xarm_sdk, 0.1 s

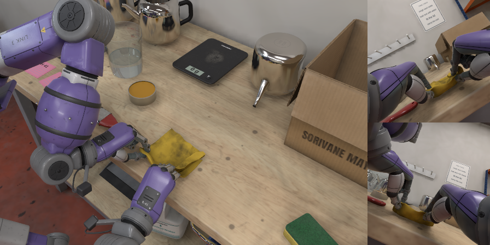R 509 23 940, 36 76 -54, 42 39 82, 0, tips 16 38 125, 18 53 126, 6 45 62, -10 43 56. L 457 92 935, 54 28 -80, -62 -52 -60, 0, tips 16 -38 123, 16 -54 125, 7 -45 63, -11 -43 56. Camera 515 -460 1572, 5 71 -70, 100 -8 -1
right.set_servo_cartesian([509.1, 23.4, 940.5, 123.6, -10.3, 147.9])
right.set_gripper_position(0)
right.move_thumb(15.9, 37.8, 125.5)
right.move_index(18.1, 52.5, 126.1)
right.move_middle(6.2, 44.8, 62.4)
right.move_ring(-10.1, 43.3, 55.9)
left.set_servo_cartesian([457.3, 91.6, 934.8, -143.2, -6.2, -54.6])
left.set_gripper_position(0)
left.move_thumb(15.7, -38.3, 123.3)
left.move_index(16.4, -54.0, 124.5)
left.move_middle(6.8, -44.8, 62.6)
left.move_ring(-10.6, -43.1, 56.2)

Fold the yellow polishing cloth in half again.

right.set_servo_cartesian([507.1, 21.3, 937.5, 124.0, -11.1, 149.4])
right.move_thumb(16.4, 53.7, 120.0)
right.move_index(19.2, 37.9, 121.0)
right.move_middle(6.2, 44.8, 62.3)
left.set_servo_cartesian([453.0, 88.2, 932.9, -145.1, -3.9, -53.5])
left.move_thumb(15.7, -45.7, 121.3)
left.move_index(17.5, -45.8, 121.5)
left.move_middle(6.8, -44.4, 63.0)
left.move_ring(-10.6, -42.8, 56.0)
